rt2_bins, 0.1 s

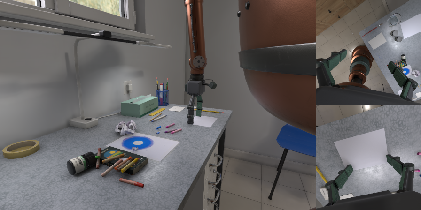R -99 -691 8, 1 0 -100, 70 71 1, 122. L 431 -15 366, 0 0 -100, 0 -100 0, 138. Camera 306 67 278, -27 -93 -23, -96 28 -1

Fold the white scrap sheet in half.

0 127 128 129 128 128 128 31 128 128 128 128 128 128 0
